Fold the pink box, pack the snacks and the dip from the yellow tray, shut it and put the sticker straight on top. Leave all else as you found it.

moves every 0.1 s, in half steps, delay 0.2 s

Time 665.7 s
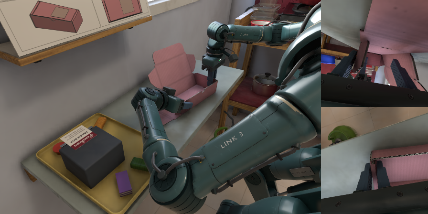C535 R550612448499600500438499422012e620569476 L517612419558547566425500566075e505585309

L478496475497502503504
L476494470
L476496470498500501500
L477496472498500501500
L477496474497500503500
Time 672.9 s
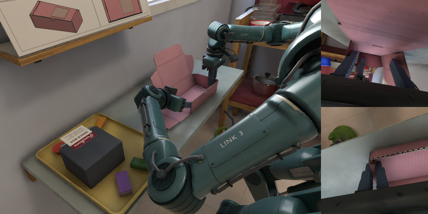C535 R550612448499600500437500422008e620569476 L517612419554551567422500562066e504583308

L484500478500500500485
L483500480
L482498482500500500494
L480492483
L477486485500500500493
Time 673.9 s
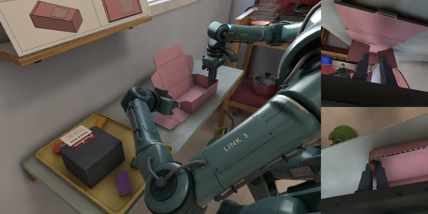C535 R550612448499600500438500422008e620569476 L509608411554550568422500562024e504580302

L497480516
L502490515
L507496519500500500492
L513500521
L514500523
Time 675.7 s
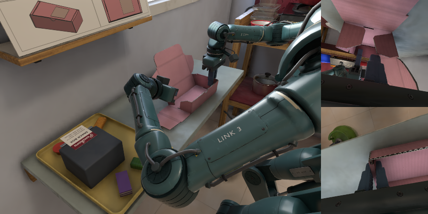C535 R550612448499600500438500422008e620569476 L510603420554550568422500562000e502580310

L498510501
hold
R500500500498500499504 L500504500
L500506500
hold
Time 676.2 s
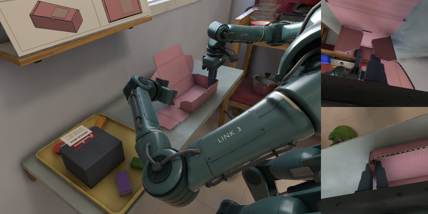C535 R550612448500600500438500422008e620569476 L510604420554550567422500563000e502581311

R500502500500500500497 L501506498
L501508498
L502508499
L505508497e497496495
L506508494
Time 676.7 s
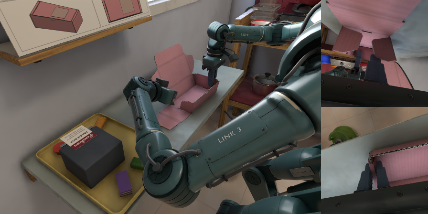C535 R550612448500600500438500422010e620569476 L510605420554550568422499563000e502581310

L509510492
L508506494
L507504496
L506504495
L506504495
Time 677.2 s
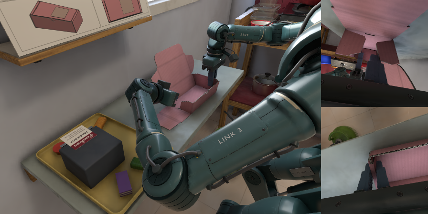C535 R550612448500600499438499422010e620569476 L511606419554550567422500563000e502581309

L506504495
L506504495
L506504495
L506504495
L506504495
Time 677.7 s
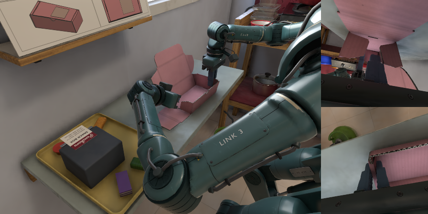C535 R550612448500600499438499422010e620569476 L513607417554550567422500563000e503581308

L506504495
L503504497
L502504499
hold
hold
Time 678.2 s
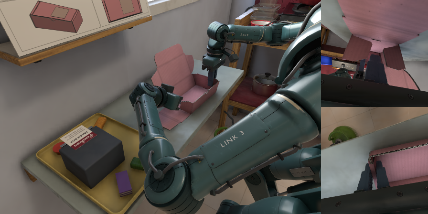C535 R550612448500600499438499422010e620569476 L514608416554550567422500563000e503581306

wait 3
L495498494
L491496489502500499500
L486494485
L481494482502502499500
L479492479502502499500
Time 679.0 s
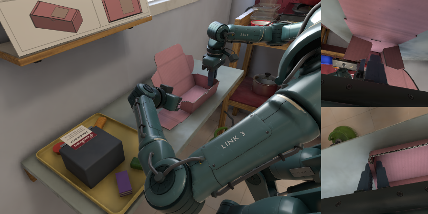C535 R550612448500600499438499422010e620569476 L513608415555549568422500563000e503581305

L479494479503500497500
L482496484501500496500
L484498491497500495514
L481500501493500489508
L476502511490500484508
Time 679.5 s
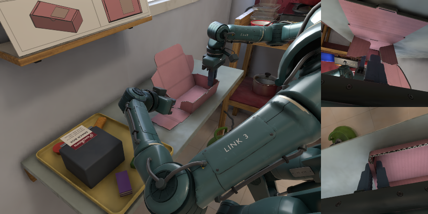C535 R550612448500600499438499422010e620569476 L508606410556547568423501563000e504580302

L469504518487500481500
L468502522484500478510
L472500523484500478500
L476500524486500479506
L478498523486498479500
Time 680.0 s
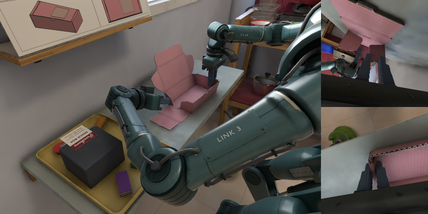C535 R550612448500600499438499422010e620569476 L501607414564545563424520562017e502580311

L480496523486498479503
L485496523487498479500
L489496522492498485500
L494494519496498493500
L499490516
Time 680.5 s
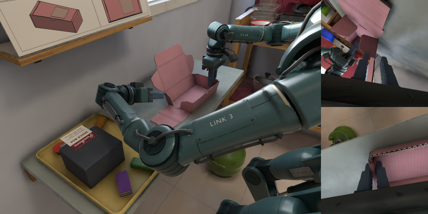C535 R550612448500600499438499422010e620569476 L496606420571539558430542558026e500579325

L502488515501498498500
L505486516
L508490515502500499500
L510496514
L513502512502498499500
